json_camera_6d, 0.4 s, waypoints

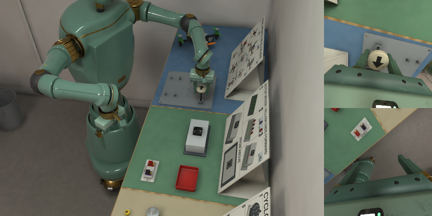R -181 108 1273, 4 73 68, -60 56 -56, 110. L 194 -81 1651, 4 73 68, -98 -12 19, 49. Base. Camera 2006, -4 -73 -68
{"right": {"position": [-0.181, 0.108, 1.273], "rotation": [0.797, 0.387, -0.464, -0.602, 0.565, -0.564], "gripper": 0.110}, "left": {"position": [0.194, -0.081, 1.651], "rotation": [-0.217, 0.671, -0.709, -0.975, -0.118, 0.188], "gripper": 0.049}, "base": [0.000, 0.000, 0.000]}

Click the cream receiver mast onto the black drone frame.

{"right": {"position": [-0.182, 0.108, 1.274], "rotation": [0.797, 0.386, -0.464, -0.602, 0.565, -0.564], "gripper": 0.110}, "left": {"position": [0.191, -0.140, 1.610], "rotation": [-0.218, 0.673, -0.707, -0.975, -0.119, 0.187], "gripper": 0.039}, "base": [0.000, 0.000, 0.000]}
